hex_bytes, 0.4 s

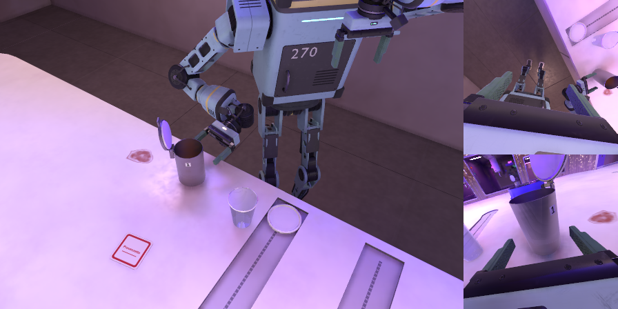R -94 782 778, -68 21 -70, -72 0 70, 110. L 328 425 764, 0 100 0, -98 0 -19, 110. Camera 857, 0 71 70, 100 0 0

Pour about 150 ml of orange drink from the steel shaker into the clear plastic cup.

83780594D800800800000800800800800800800000
